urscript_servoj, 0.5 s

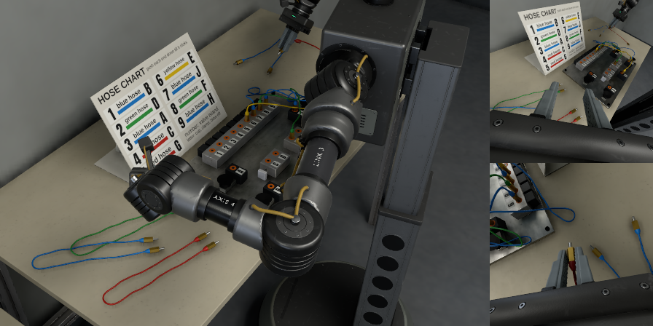R joints 86 86 -118 104 -34 18 -133, 400 -474 127, 27 51 -82, 88 -48 -1, 13. L joints 129 101 -123 111 -58 44 -133, 384 435 329, 30 -81 -50, -94 -34 0, 40. Torso joints 872. Base. Camera -114 1291 1232, 26 -70 -67, -93 -36 1
servoj([1.5062, 1.5047, -2.0625, 1.8132, -0.6019, 0.3132, -2.3247]) # right
rq_move(224) # right
servoj([2.2432, 1.7611, -2.1435, 1.9348, -1.0041, 0.7639, -2.3177]) # left
rq_move(161) # left
set_torso([0.872])
set_base([0.000, 0.000, 0.0000])

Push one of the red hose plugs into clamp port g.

servoj([1.7449, 1.1294, -1.9448, 2.3310, -1.2060, -0.1678, -1.0836]) # right
rq_move(255) # right
servoj([2.2448, 1.7597, -2.1382, 1.9320, -1.0095, 0.7673, -2.3164]) # left
set_torso([0.870])
